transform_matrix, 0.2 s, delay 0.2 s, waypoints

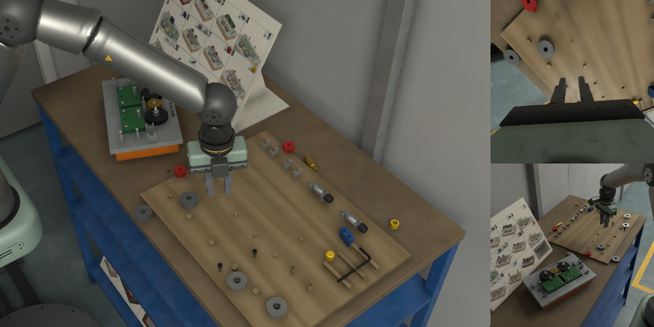R 442 -327 107, 0 0 -100, 88 -47 0, 24. Base. Camera -37 -1047 1040, 43 56 -71, 80 -60 0
matrix: 0.466 0.885 -0.001 0.442 0.885 -0.466 0.002 -0.327 0.002 -0.002 -1.000 0.107; gripper: 0.024
base: 0.000 0.000 0.000

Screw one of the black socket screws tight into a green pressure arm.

matrix: 0.542 0.840 -0.004 0.440 0.840 -0.542 -0.001 -0.382 -0.003 -0.003 -1.000 0.104
